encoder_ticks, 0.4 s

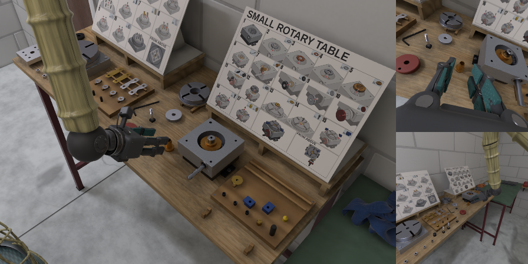R joints 131 0 -31 138 146 -64 22, 611 -423 935, 78 -1 -62, 0 -100 2, 38. Torso joints 654. Base. Camera 181 -946 1650, 53 45 -71, 65 -76 0
3540,2045,1692,3617,3711,1315,2297,38,654,0,0,2048

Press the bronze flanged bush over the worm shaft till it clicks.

3437,2109,1758,3605,3864,1060,2204,38,655,0,0,2048
